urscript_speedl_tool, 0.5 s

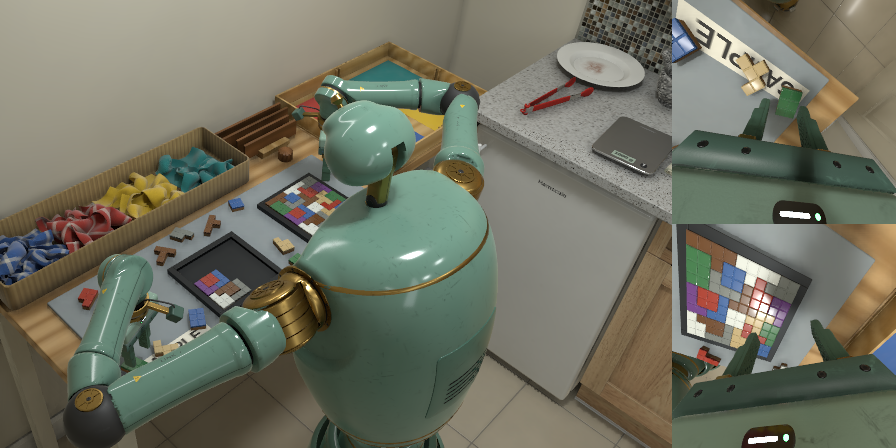R 76 1122 1467, 0 100 0, 9 0 100, 72. L -283 1158 890, 0 100 1, -36 1 -93, 39. Base. Camera 1215, 6 67 74, 100 -9 0

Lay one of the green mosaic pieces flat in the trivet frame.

speedl(in_tool([0.000, 0.000, 0.000, 0.00, 0.00, 0.00]), a=5) # right
rq_move(88) # right
speedl(in_tool([-0.003, 0.012, 0.021, -0.01, 0.01, 0.05]), a=5) # left
rq_move(164) # left
set_base([0.000, 0.000, 0.000])
